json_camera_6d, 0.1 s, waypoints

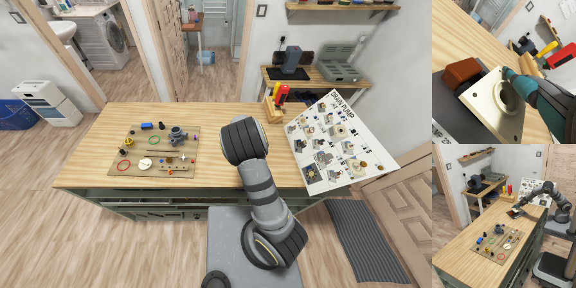R 167 -29 831, 2 56 83, 44 -75 49, 0, tips 53 82 66, 19 69 88, 4 71 93. Base. Head 0 53. Camera 678, 0 -60 -80
{"arm": {"position": [0.167, -0.029, 0.831], "rotation": [-0.895, -0.358, 0.264, 0.445, -0.748, 0.493], "gripper": 0.000, "thumb": [0.053, 0.082, 0.066], "index": [0.019, 0.069, 0.088], "middle": [0.004, 0.071, 0.093]}, "base": [0.000, 0.000, 0.000], "head": [-0.001, 0.924]}

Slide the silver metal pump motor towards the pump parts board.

{"arm": {"position": [0.150, -0.011, 0.814], "rotation": [-0.896, -0.355, 0.266, 0.443, -0.755, 0.483], "gripper": 0.000, "thumb": [0.053, 0.080, 0.067], "index": [0.020, 0.064, 0.087], "middle": [0.004, 0.070, 0.093]}, "base": [0.000, 0.000, 0.000], "head": [0.001, 0.924]}
